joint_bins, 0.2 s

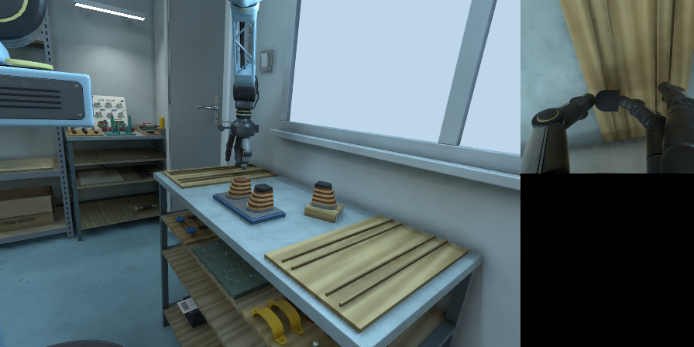R joints -3 57 30 95 -40 40 -23, 707 286 67, 0 0 -100, 24 97 0, 38, tips 0 -33 175, 30 94 176, 0 29 178, -30 95 176. Torso joints 554. Base. Camera 134 -631 307, 57 78 -25, 81 -58 7

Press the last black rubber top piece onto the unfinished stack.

132 115 125 144 134 122 142 40 128 128 128 128 128 128 128 128 128 128 128 128 128 128 128 128
